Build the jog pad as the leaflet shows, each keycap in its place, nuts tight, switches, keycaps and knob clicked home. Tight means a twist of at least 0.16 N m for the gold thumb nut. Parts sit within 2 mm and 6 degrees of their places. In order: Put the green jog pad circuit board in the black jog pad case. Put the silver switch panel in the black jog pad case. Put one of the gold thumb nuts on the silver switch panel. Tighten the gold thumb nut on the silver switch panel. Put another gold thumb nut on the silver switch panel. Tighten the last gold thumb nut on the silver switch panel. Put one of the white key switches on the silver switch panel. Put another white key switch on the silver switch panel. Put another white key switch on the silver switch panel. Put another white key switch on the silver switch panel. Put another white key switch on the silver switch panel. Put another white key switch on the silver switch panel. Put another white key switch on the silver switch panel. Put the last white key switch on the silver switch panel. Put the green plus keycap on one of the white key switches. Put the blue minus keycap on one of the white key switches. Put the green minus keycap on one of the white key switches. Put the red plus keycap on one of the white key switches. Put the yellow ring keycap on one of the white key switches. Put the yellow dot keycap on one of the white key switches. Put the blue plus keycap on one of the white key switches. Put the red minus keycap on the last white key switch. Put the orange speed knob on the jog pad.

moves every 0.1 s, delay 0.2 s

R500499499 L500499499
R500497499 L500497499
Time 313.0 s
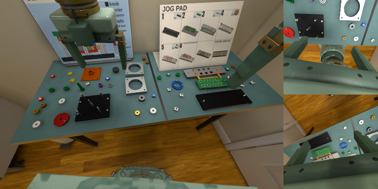C556 R557537278500600500400500505110e622509262 L472550307500600500600500496110e403501287

R500491498e500490495 L500491498e501485493
R500484498501500500500e500481491 L500483498501500500500e502473488
R500476497e499474489 L500475497e503467486
R500472497e498472489 L500472498e503467486
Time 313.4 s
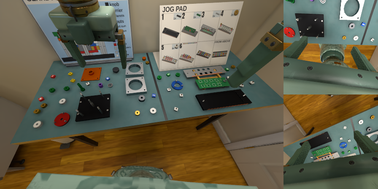C556 R557536278500600500400500505110e622510262 L472549307500600500600500496110e403500287

R499473499e497473490 L500473500e504470488
R499479500e498478493 L500479500e503477491
R500482500e499480493 L500482500e502480493
R500482500e499480493 L500482499e502479493
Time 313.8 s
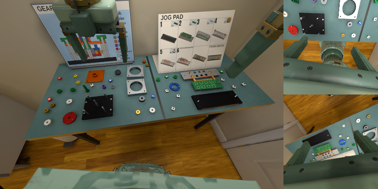C556 R557534283500600500400500505110e621507263 L473547312500600501600500496110e405496287

R500481500e499479493 L500481499e502478493
R500480500e499477493 L500480500e503477493
R500478500e498475492 L500478500e503476493
R500478500e498476492 L500479500e503477493
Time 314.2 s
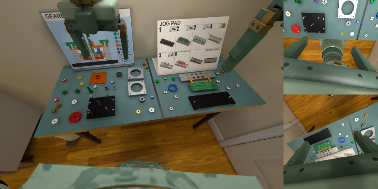C556 R558535287500600500400500505110e621507264 L473548317500600501600500496110e406495288

R500481500e498478494 L500482501e503479494
R500488501e500482495 L500489501e503482497
R500495501499500500500e500490497 L500495501499500500500e502490499
hold
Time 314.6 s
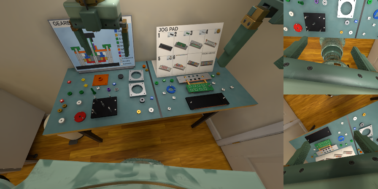C556 R558536292501600500400501505110e620507265 L473549321500600501600500496110e408495289

R500500501
hold
hold
L501504491500500504500
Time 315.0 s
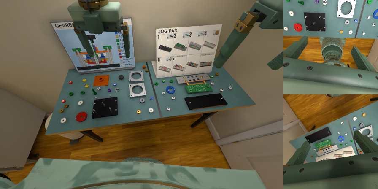C556 R558538293501600499400501505110e620506265 L473551322500600500600500496110e409495290

L502510484500500508500
L502515477500501512500
L500518474500501514500
L495519473500500516500
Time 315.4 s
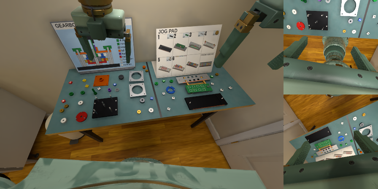C556 R558538293501600499400501505110e620506265 L474554318492600500600508496110e411493290

L491518473501499516500
L488516474501499517500
L485515476502499517500
L481513477502498517500
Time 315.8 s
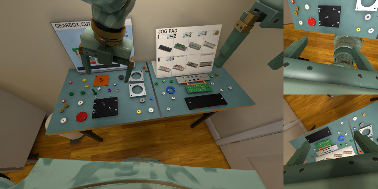C556 R558538293501600499400501505110e620506265 L471562307470595501595530496110e420488290

L478511478503497517500
L475508479504497517500
L473506479504497517500
L471503481505497517500e521493495
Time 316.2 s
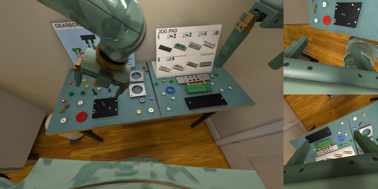C556 R558538293501600499400501505110e620506265 L463568298446584503584554501110e430483288

L469501482505496518500
L467498483506496517500
L468495483507496517500
L473494486506497514500
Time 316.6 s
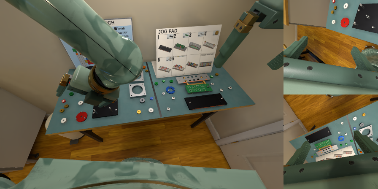C556 R558538293501600499400501505110e620506266 L450569290427568506568573510110e440480286

L480494490504498510500
L489496495502499505500
hold
hold
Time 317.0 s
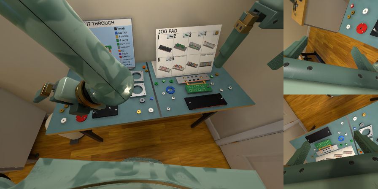C556 R558538293501600499400501505110e620506266 L440567285416553507554582518110e447477282

hold
R503504503500508500460
R506510507500518500460
R510516512500526501460
R512519514500531501460
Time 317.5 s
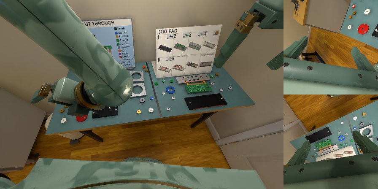C556 R558539294501600499400501510093e621507266 L440567285415553507553583518110e448477282

R514520515500534500476
R513520515500535500500
R513519515501534500500
R513519515501534500500
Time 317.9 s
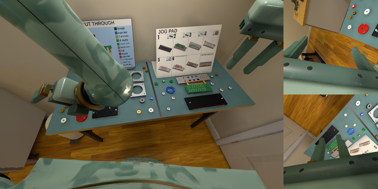C556 R563547299500600499414500551029e623513265 L440567285415553507553583518110e448477282

R513520515500534500500
R513520515500534500500
R513520515500534500500
R513519515500534500500
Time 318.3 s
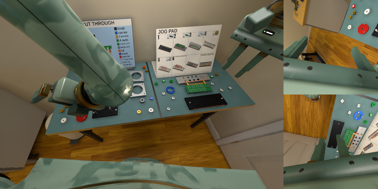C556 R569555306499600499449500586029e626519265 L440567285415553507553583518110e448477282

R513520515500534500500
R513520515501534500500
R513520515501534500500
R513519515500534500500
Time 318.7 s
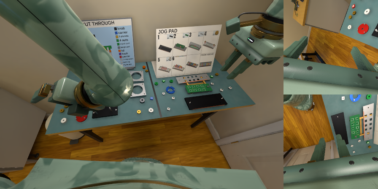C556 R575564312499600499497501600029e627524265 L440567285415553507553583518110e448477282

R513520515500534500500
R513520515500534500500
R513520515500534500500
R513519515500534500500
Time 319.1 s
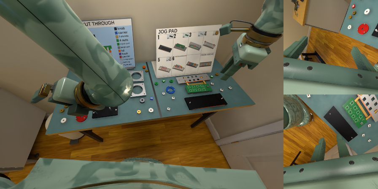C556 R580573319499600500546501589029e627530265 L440567285415553507553583518110e448477282

R513520515501534500500
R513520515501534500500
R513520515500533500500
R514520515500534500500
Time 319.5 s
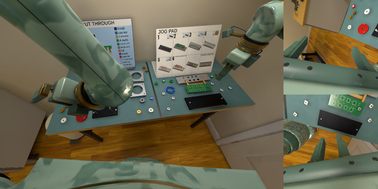C556 R586582325499600500583501556029e627535266 L440567285415553507553583518110e448477282

R514520516500534500500
R513519515500534500500
R513520515500534500500
R513520515500534500500
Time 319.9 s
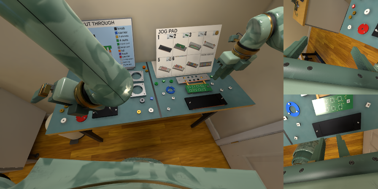C556 R592590332500600500600500510029e626540268 L440567285415553507553583518110e448477282

R513520516501534500500
R513519515501534500500
R513519515500534500500
R513520515500534500500
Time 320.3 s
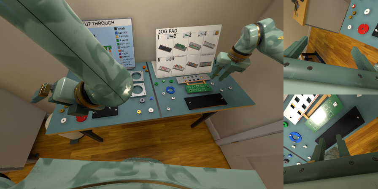C556 R597599338500600500592500460029e623546270 L440567285415553507553583518110e448477282

R513520516500534500500
R514519515500534500500
R513519515500534500500
R513519515501532500500
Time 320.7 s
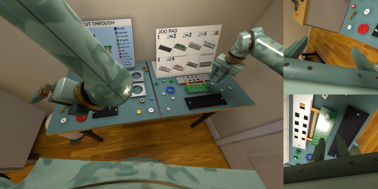C556 R603608345500600500561500421029e619551274 L440567285415553507553583518110e448477282

R510515512501526500500
R507510508501518500500
R503505504500510500500
R501501502
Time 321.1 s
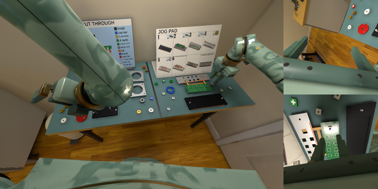C556 R608616351500600500520500402029e614555278 L440567285415553507553583518110e448477282

hold
hold
hold
hold
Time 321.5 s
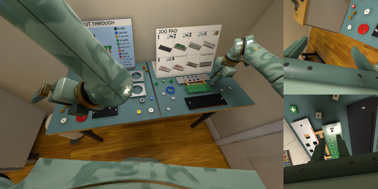C556 R609617352500600500511500401029e612556280 L440567285415553507553583518110e448477282

R500499499
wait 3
R500508498
R500517497
R500522497
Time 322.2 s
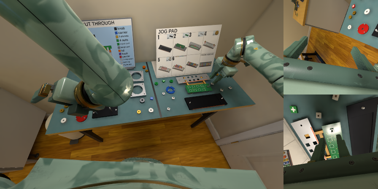C556 R609618352500600500511500401029e612556280 L440567285415553507553583518110e448477282

R500522498
R499520499
R499516500
R500512500
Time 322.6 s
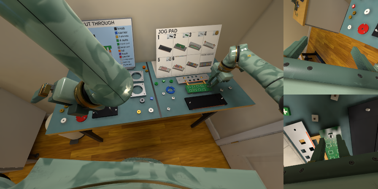C556 R610627351500600500511500401029e611560279 L440567285415553507553583518110e448477282

R500508499
hold
R499500500
hold
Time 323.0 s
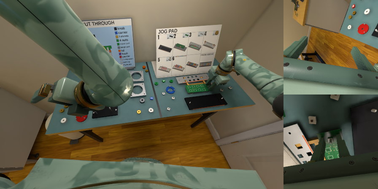C556 R609632351500600500511500401029e609562280 L440567285415553507553583518110e448477282

hold
R500499500500500499472
hold
hold
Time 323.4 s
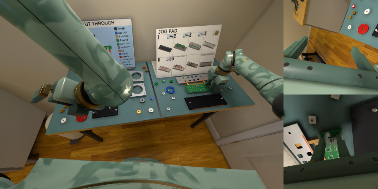C556 R609632351500600500511500401029e609563280 L440567285415553507553583518110e448477282

R500500499
R500497499
R500485499
R501473496
R503471481500499500500e524492480
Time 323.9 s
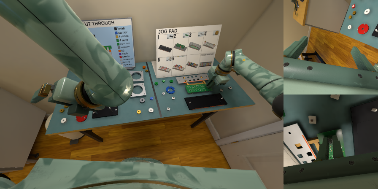C556 R609631351500600500511500401011e609562280 L440567285415553507553583518110e448477282

R506479465500498501500
R509492452500498501500
R509503449499498501500
R506512461
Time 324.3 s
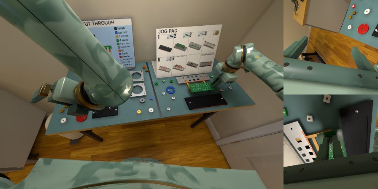C556 R611621344501600501513501401011e619559271 L440567284415553507553583518110e448477282

R503516478499499501500
R501512491
R500505497
hold
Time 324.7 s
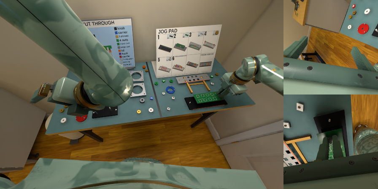C556 R613625328500600500515500401011e627559258 L440567285415553507553583518110e448477282

R500499499
R499500499
R498505500502500502500
R497510500503501504500
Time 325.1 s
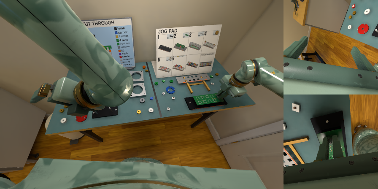C556 R613626327500600500515500401011e628559257 L440567284415553507553583518110e448476282

R498511500503501504500
R499508500
R499505500
R499503500
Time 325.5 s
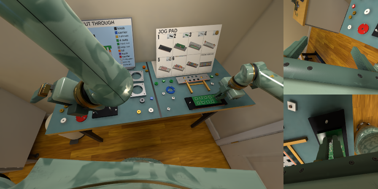C556 R612630327495600504514504401011e628561255 L440567284415553507553583518110e448476282

R500502499
R501501499
R502500500
R503500500
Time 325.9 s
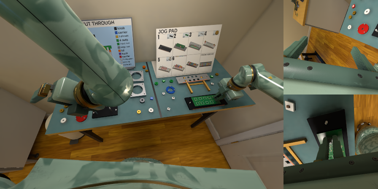C556 R612632327495600504514504401011e627562255 L440567284415553507553583518110e448476282

R503500500500500499500
R502500500500500498500
R501500500500500497500
hold
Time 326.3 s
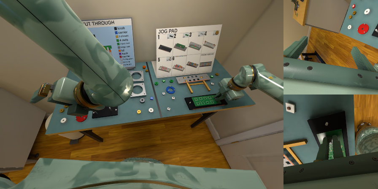C556 R613632327496600504514504401011e628562255 L440567285415553507553583518110e448476282

R501500498
R501500496
R501501496498500499500
R501501498496500499500
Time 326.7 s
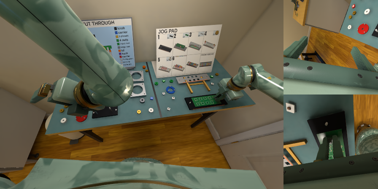C556 R613632327498600504514504401011e628562255 L440567284415553507553583518110e448476282

R500502498496500499500
R500502499496500499500
hold
hold
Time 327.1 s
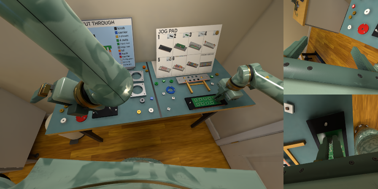C556 R613632327499600500514500401011e627562257 L440567284415553507553583518110e448476281

R501501498500500500515
hold
hold
hold
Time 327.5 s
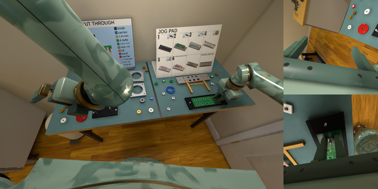C556 R613633326499600499514499401026e626562258 L440567284415553507553583518110e448476282

R499499500
R499495501
R499491501
hold
hold
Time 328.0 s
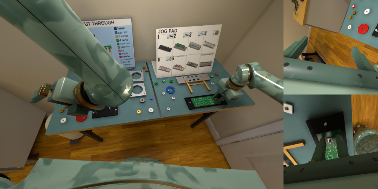C556 R613632327499600499514499401026e626562258 L440567284415553507553583518110e448476282

hold
R500485499500500500540
R500472499500498500540
R500476499500489500525
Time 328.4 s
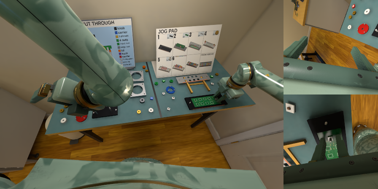C556 R613630327499600498514498401031e626561258 L440567284415553507553583518110e448476282

R499490499500478500500
R500497500500472500500
R500498501501470500500
R500497500501469500500
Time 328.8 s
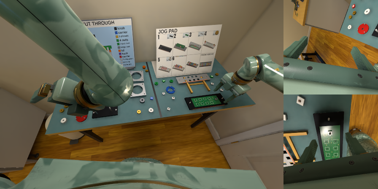C556 R613622327500600498535499406071e628557257 L440567285415553507553583518110e448477282

R500497499501469499500
R500497500501469499500
R500497500501470500500
R500497500501470500500
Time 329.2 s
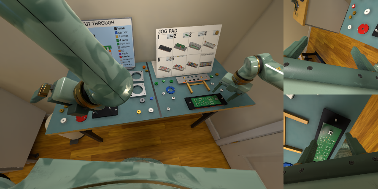C556 R613621327500600499573499432071e629555257 L440567285415553507553583518110e448477282

R500497500501470500500
R499498499501476500500
R500498499500483500500
R500498500500491500500
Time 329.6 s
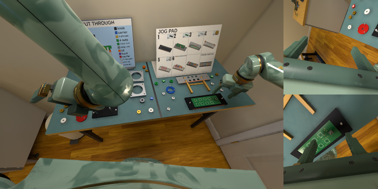C556 R613620327500600500595500469071e629553257 L440567285415553507553583518110e448477282

hold
hold
hold
B498497506
B496491516
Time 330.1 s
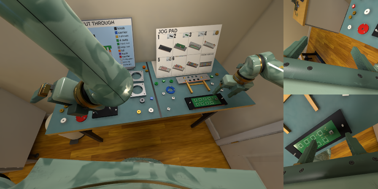C556 R613620327500600500598500480071e629553257 L440567284415553507553583518110e448476282

B493485527
B490479537
B487473547
B485467557
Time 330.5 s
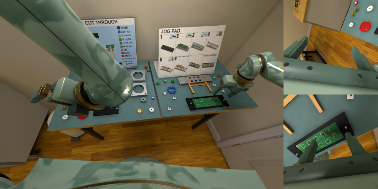C556 R613620327500600500598500480071e630553257 L440567284415553507553583518110e448476281

B484463563
B483460569
B482458573
B482457575
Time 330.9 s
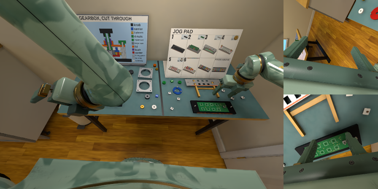C556 R613620327500600500598500479071e630553257 L440567285415553507553583518110e448476282

B482456575
B482457573
B482460570
B484463565
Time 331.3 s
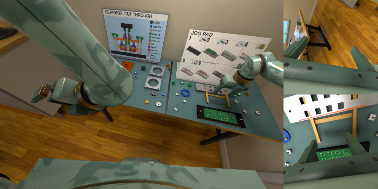C556 R613620327500600500598500479071e630553257 L440567285415553507553583518110e448477282

B485467558
B487471550
B489477540
B492483530
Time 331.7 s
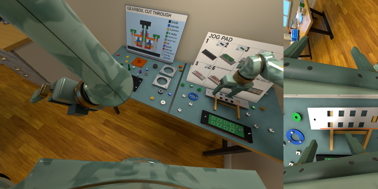C556 R613620327500600500598500479071e629553257 L440567285415553507553583518110e448476282

B495489519
hold
hold
hold
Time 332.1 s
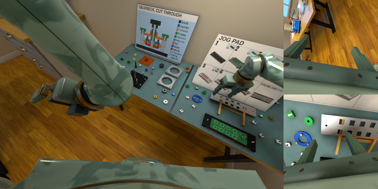C556 R613620327500600500598500479071e629553257 L440567285415553507553583518110e448477282

hold
hold
R502499500500492500500
R504499500500483500500
